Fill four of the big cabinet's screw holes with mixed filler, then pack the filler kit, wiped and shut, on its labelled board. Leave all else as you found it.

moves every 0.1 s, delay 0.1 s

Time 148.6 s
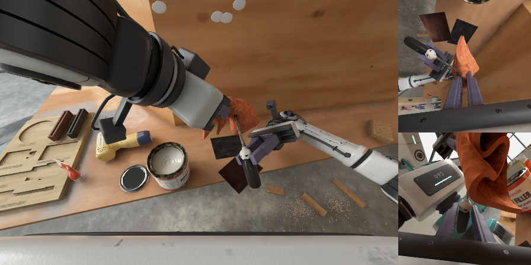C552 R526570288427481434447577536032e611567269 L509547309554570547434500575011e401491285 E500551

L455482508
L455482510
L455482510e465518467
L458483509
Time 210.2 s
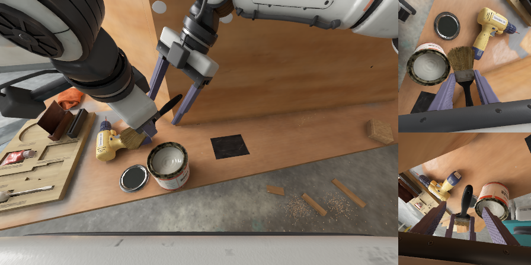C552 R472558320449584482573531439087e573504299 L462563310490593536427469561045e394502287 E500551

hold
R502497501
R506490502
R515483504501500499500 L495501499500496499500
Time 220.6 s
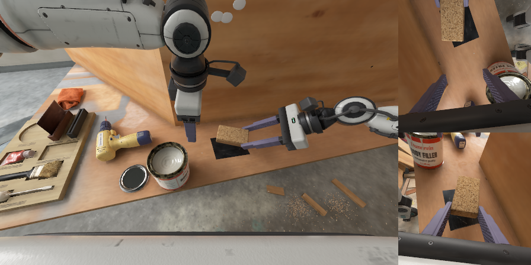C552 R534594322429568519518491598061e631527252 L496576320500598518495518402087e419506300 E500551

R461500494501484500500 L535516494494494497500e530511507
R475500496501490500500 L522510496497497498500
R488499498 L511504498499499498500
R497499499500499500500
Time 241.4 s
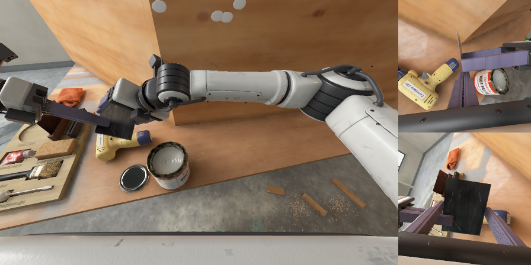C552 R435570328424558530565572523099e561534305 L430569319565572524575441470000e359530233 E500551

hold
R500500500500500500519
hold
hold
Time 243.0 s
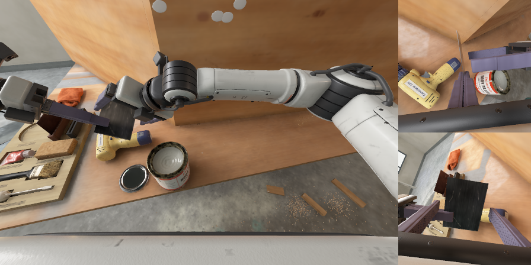C552 R439567326424557530564573524118e564534305 L429569320564573524577443471000e359530234 E500551

R545479490506492505500e558497487 L464498515493493511500
R547484491507489508500e561500480 L455498519491491514500
R548486491507487509500 L451498519490491515500e505489525
R547486491508487509500 L451497519490491515500e506483525
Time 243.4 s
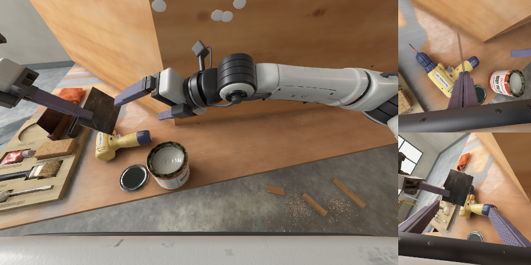C552 R460558322415547525553576538118e588531299 L412567326547586521588455486000e360527240 E500551

R545485492508488509500e549512466 L453497518491491515500
R545486492508488508500e541531464 L453498517491491515500
R547486492508488509500e534539461 L451497518491491516500
R549486491508487509500 L450497518491491516500
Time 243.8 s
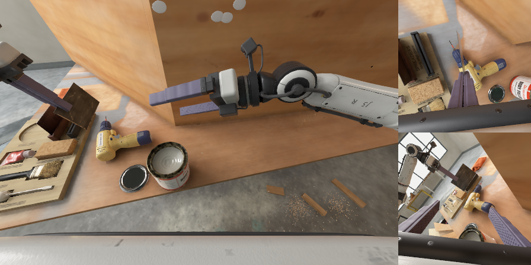C552 R480552318407533514535575556118e610538283 L391567335525596512597474504000e363521252 E500551

R550486491509487509500 L451497518491491515500
R549485491509487510500 L458502515492492514500
R549485491508487510500 L472513510495495510500
R550485490508487510500 L484519506498497506500
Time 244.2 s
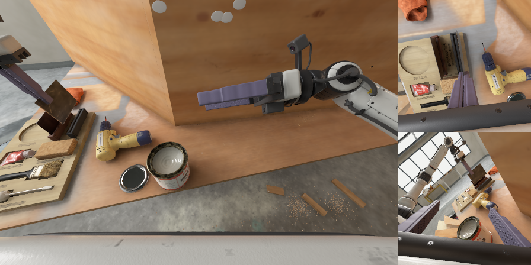C552 R502546313402519499513570570118e621550266 L372567342504600501598496518000e371515266 E500551

R549485490509487510500 L493518503
R544486491508488509500 L498512501
R533490494505491507500 L500506500
R520494497503495504500
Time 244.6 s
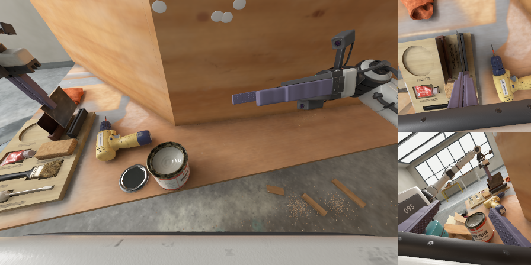C552 R523540309402507484491561579118e625552257 L369574343500600500598500520000e371517268 E500551

R509497499502497502500
hold
hold
hold
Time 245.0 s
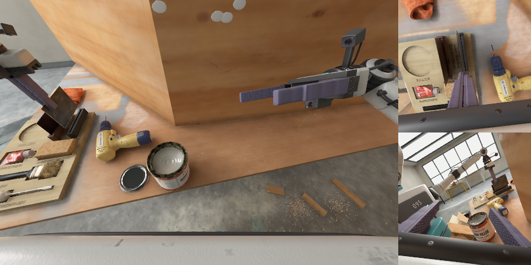C552 R526538309402505480487559580118e625553257 L369574343500600501598500520000e371518268 E500551

hold
hold
hold
hold
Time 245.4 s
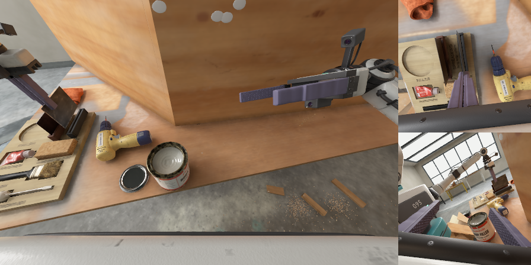C552 R526539309402505480487559580118e625553257 L369574343500600501598500520000e371518268 E500551

L500504497506500502500
L500508494512500503500e481506466
L500508494509500501500
R499500499 L501509498
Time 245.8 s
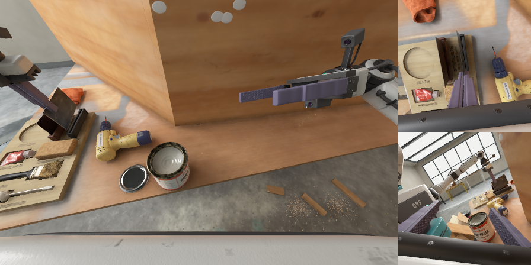C552 R526539309402505480487559580118e625553257 L369576341497599511598500520000e367519261 E500551

R500501501 L501510501
L500508500
L500505495
L501503494499500500500
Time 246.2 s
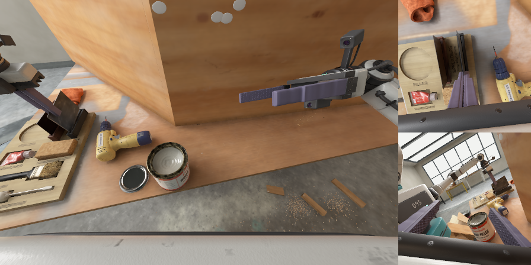C552 R526539309402505480487559580118e625553257 L369580341498599512598500520000e366521258 E500551

L500502498496500500500
L500504501492500499500
L499508502490500498500
L499510502492500498500
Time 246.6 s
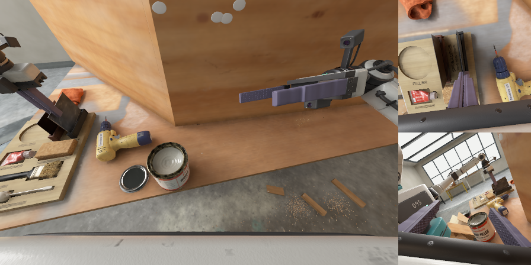C552 R526539309402505480487559580118e625553257 L369581341499600506598500520000e367521261 E500551

L499511501495500499500
L499510501
L500508500
L500506500
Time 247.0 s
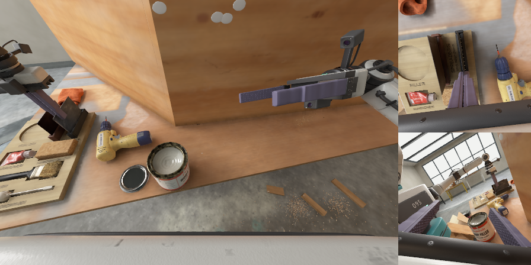C552 R526539309402505480487559580118e625553257 L369586342501600501598499520000e370521267 E500551

hold
hold
L500500500499500500522
hold
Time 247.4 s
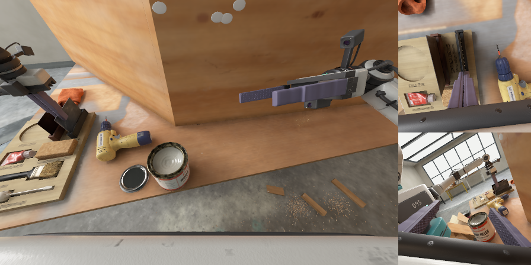C552 R526539309402505480487559580118e625553257 L369587342500600500598500520000e370521267 E500551

hold
hold
hold
hold
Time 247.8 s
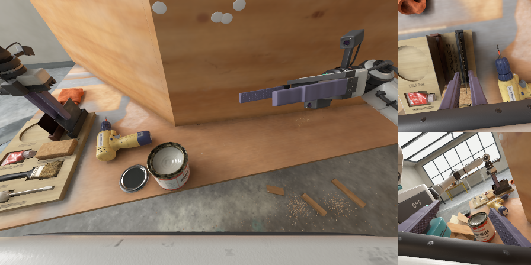C552 R526539309402505480487559580118e625553257 L369587342500600500598500520022e370521267 E500551

L500500500
hold
hold
hold
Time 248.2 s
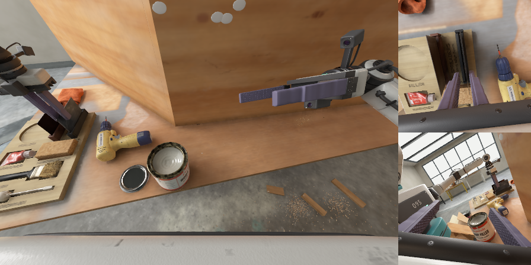C552 R526539309402505480487559580118e625553257 L369587342500600500598500520022e370521267 E500551

L500498500
L500485500
L500472500
L500471500
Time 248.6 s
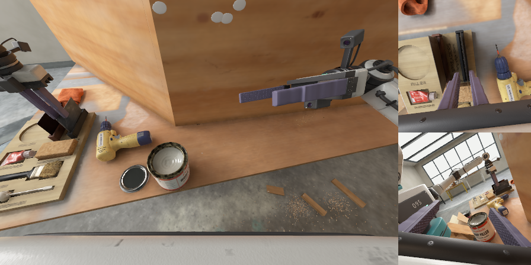C552 R526539309402505480487559580118e625553257 L369582342501600500598500520022e370521267 E500551

L500478500
L500488500
hold
hold
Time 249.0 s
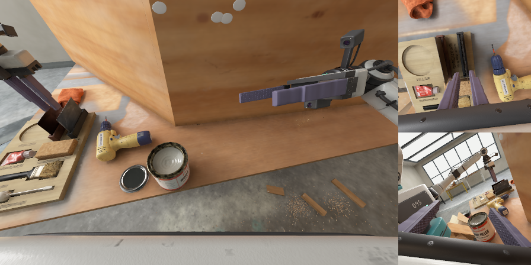C552 R526539309402505480487559580118e625553257 L369574342500600500598500520022e371518268 E500551

hold
L507501495500498501540e497498493
L516502489500495501540e494498488
L527502481500491500540
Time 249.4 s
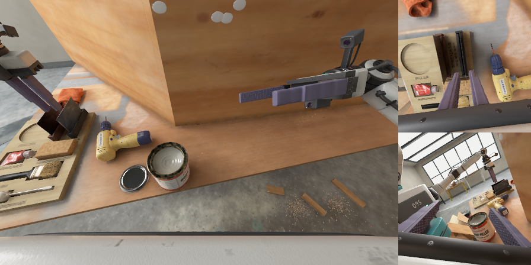C552 R526539309402505480487559580118e625553257 L371574341499600500598501522022e371517267 E500551

L537503475500488499540
L542503471500487499540
L544503470500486499540
L544504470499486499533
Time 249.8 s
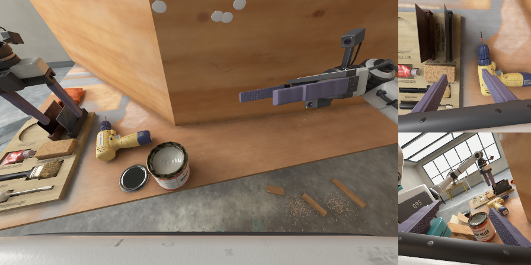C552 R526538309402505480487559580118e625553257 L387575329499600501592500539093e366519259 E500551

L544506471499487499500
R500500500 L543509471499487499500e498499494
L542512471499487499500
L542515471499487499500
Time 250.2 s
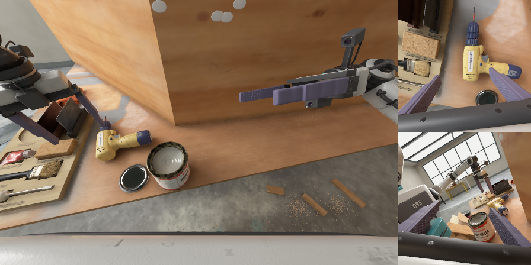C552 R526538309402505480487559580118e625553257 L406578316499600500582500557116e364519255 E500551

L542518472499487499500
L541519473500487499500
L541520473500487499500
L540520473499488499500
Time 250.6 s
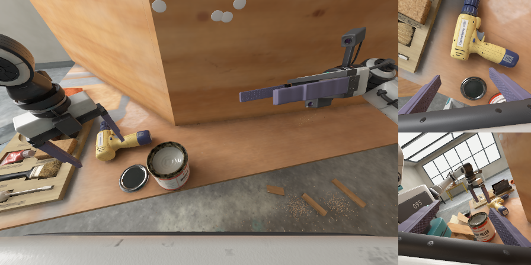C552 R526538309402505480487559580118e625553257 L425586304499600501569500573116e365520257 E500551

L538519474499489499500e509495520
L530514480500491499500
L519509487500494499500
L509505494
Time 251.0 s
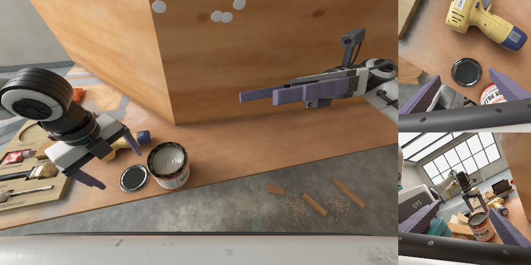C552 R526538309402505480487559580118e625553257 L439594293499600500557500582116e369518266 E500551

hold
hold
L502513501
L503525501
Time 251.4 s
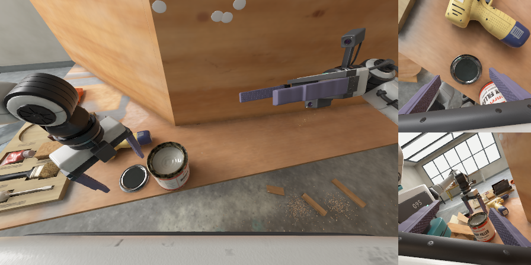C552 R526538309402505480487559580118e625553257 L441595293500600500556500583116e370518267 E500551

L502528500
L501524500
L500517500
L500509500
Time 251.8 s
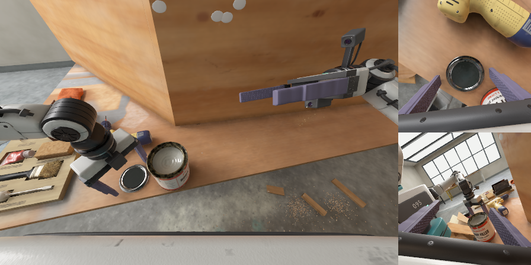C552 R526538309402505480487559580118e625553257 L441607293500600500556500583116e372523270 E500551

L500504500
L500501500
hold
hold
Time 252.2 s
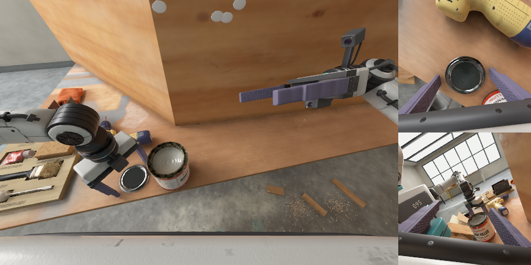C552 R526538309402505480487559580118e625553257 L441608293500600500556500583116e372524270 E500551

L500500500500499500460
L500500500500499500460
L500500500500500500460
hold
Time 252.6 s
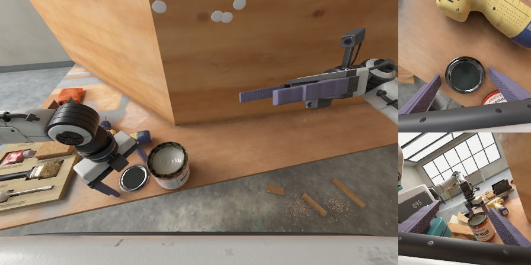C552 R526538309402505480487559580118e625553257 L441608293500600500555500584114e372524270 E500551

L500500500500500500460
L500500500500500500460
L500500500500500500490
L500500500500500500490
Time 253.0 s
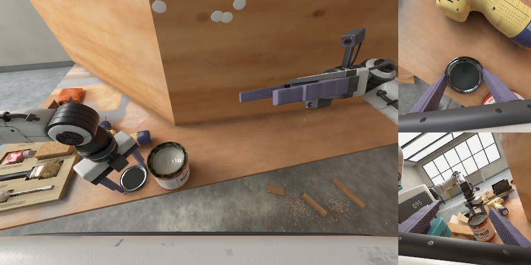C552 R526538309402505480487559580118e625553257 L441608293500600500555500583085e372524270 E500551

L500500500500500500490
hold
hold
hold
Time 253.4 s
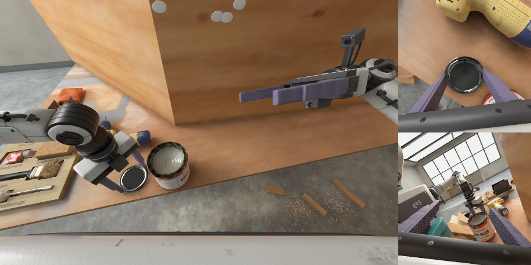C552 R526538309402505480487559580118e625553257 L441608293500600500555500583085e372524270 E500551

hold
R495504502500500501500 L500488500
R488509505500499503500 L500475502500500499500e498487494
R478515509500498505500 L502466510502501495500
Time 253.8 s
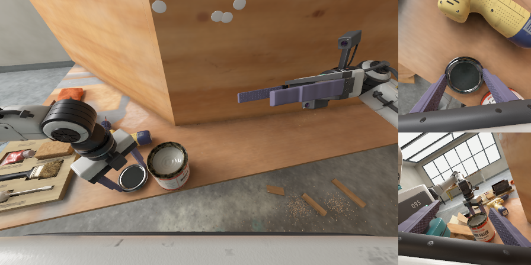C552 R524540309402504480486559580118e625553258 L441604293500600500555500583085e371523270 E500551

R471521513500497506500 L505462520503501490500
R466525514501497507500e473524524 L508464534505501484500
R465525515501497508500 L510468545508501478500
R466524514501497507500 L511469548510501476500
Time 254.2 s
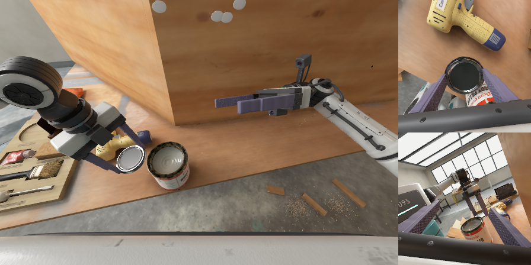C552 R511549315403494475476556579118e615563267 L444588304520598506555484582085e368520262 E500551

R468523513501497506500 L512469547510502476500
R477518510500498505500 L515470541510502476500
R486511507500499503500 L520472533510501475500
R493505502 L528474519511501475500
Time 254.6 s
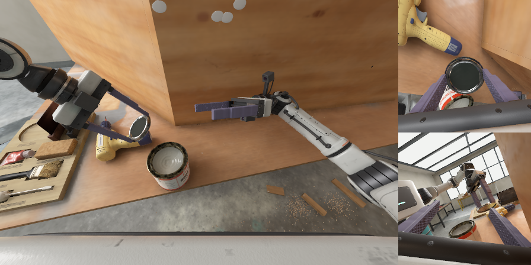C552 R499558320406485470467553578118e601573275 L451575324554582518545453576085e364524256 E500551

L535476507511501475500
L543478494510502474500
L549480485510502473500
L550481480510502473500
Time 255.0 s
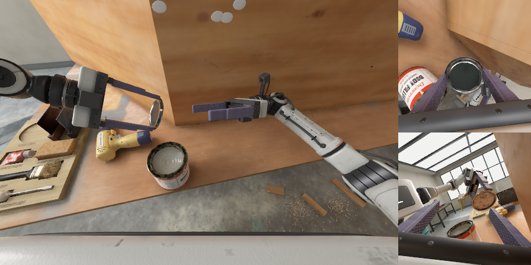C552 R498559321406485470467552578118e599574276 L467564325581551527523428566085e363528251 E500551

L547482479510503475500
L536486484507502481500
L524492489504501487500
L512496493
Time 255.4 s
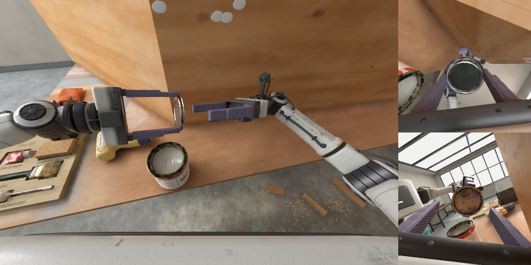C552 R498559321406485470467553578118e599574276 L485558318593519530499417556085e363535251 E500551

R500500500 L504498497501500498500
hold
hold
R489498496 L500500499500501500500
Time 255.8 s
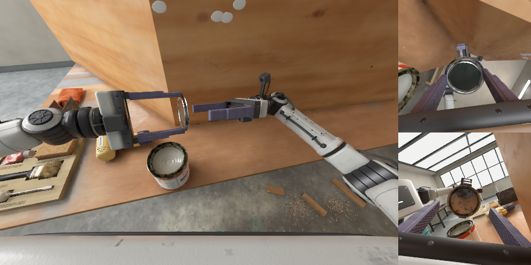C552 R498559321406485470467553578118e600574276 L487557317594515530496416555085e363538252 E500551

R479496492
R477496491
R480497493
R486498495
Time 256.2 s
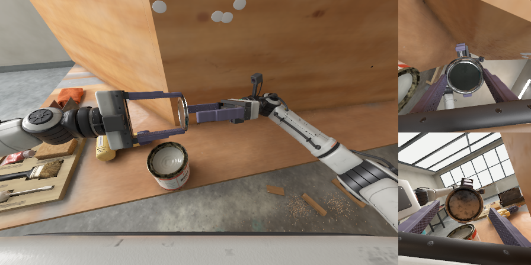C552 R490557317406485470467552578118e597575277 L487557317594515530496416555085e363538252 E500551

R491499497
hold
hold
hold
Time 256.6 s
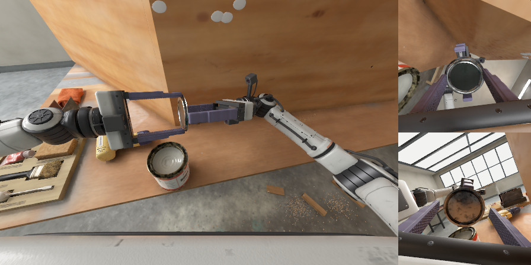C552 R486557316406485470467553578118e596575277 L487557317594515530496416555085e363538252 E500551

R500500500500500500460
R500500500500500500460
R500500500500500500460
hold
